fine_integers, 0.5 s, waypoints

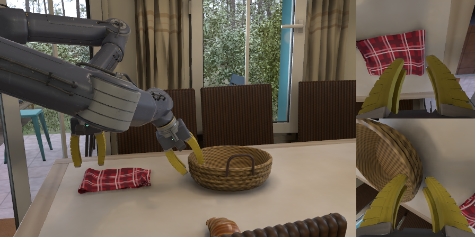R 667 104 828, 47 17 -87, -88 4 -47, 41. L 345 148 841, 0 0 -100, -100 -4 0, 51. Camera 503 -939 1225, 11 97 -22, 99 -12 -2
66695,10393,82836,-18726,18772,-3042,4094,34546,14779,84143,22638,-21736,30,5091

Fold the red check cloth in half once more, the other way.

65283,9946,85383,-18738,18776,-3024,4054,34542,14778,84141,22637,-21736,31,4995
